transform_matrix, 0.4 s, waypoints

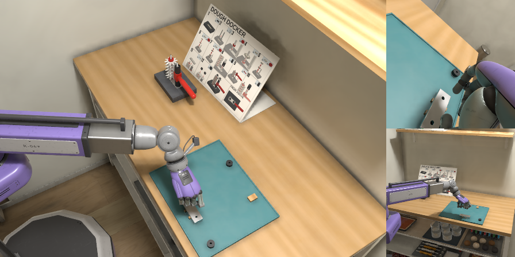R 450 -519 77, 0 0 -100, -26 -97 0, 18, tips 17 22 104, 17 74 105, 7 36 87, -9 31 78, -18 33 70. Base. Camera 29 -940 1172, 45 44 -78, 70 -71 0
matrix: 0.967 -0.256 0.000 0.450 -0.256 -0.967 0.004 -0.519 -0.001 -0.004 -1.000 0.077; gripper: 0.018; thumb: 0.017 0.022 0.104; index: 0.017 0.074 0.105; middle: 0.007 0.036 0.087; ring: -0.009 0.031 0.078; little: -0.018 0.033 0.070
base: 0.000 0.000 0.000

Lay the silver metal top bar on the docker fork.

matrix: 0.967 -0.255 -0.002 0.440 -0.255 -0.967 0.001 -0.531 -0.002 0.000 -1.000 0.067; thumb: 0.017 0.022 0.105; middle: 0.006 0.036 0.086; ring: -0.008 0.030 0.077; little: -0.018 0.033 0.071
